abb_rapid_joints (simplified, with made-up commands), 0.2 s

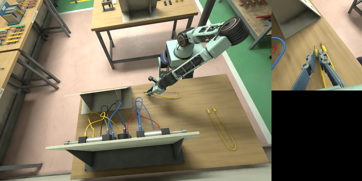R joints -21 45 -61 129 28 21 52, 303 -317 53, -15 -47 -87, -95 31 1, 13. Torso joints 368. Base. Camera 739 -357 967, -46 -6 -89, 9 99 -11
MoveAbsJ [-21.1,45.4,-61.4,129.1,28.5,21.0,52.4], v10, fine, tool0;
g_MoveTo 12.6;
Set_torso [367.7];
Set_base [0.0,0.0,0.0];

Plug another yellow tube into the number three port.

MoveAbsJ [-29.3,40.4,-70.3,130.2,23.1,25.6,51.2], v300, fine, tool0;
g_MoveTo 0.0;
Set_base [0.2,0.0,0.0];
